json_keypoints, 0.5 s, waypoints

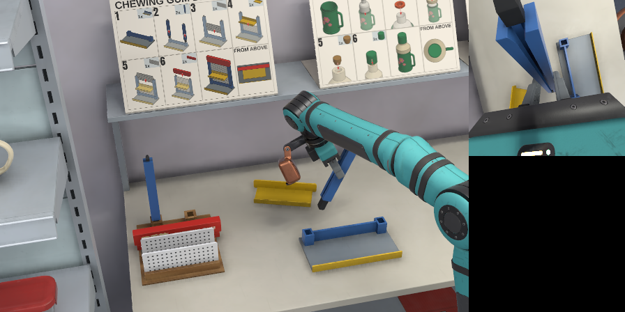R 635 390 190, 17 -42 -89, -93 -38 0, 26. Camera -787 334 1168, 81 20 -55, 21 -98 -4
{"arm": {"points": [613.9, 439.6, 296.8, 655.8, 398.3, 189.7, 613.5, 381.0, 189.7]}}

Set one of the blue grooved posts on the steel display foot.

{"arm": {"points": [578.2, 369.7, 291.4, 623.1, 289.3, 213.8, 604.7, 281.4, 213.8]}}
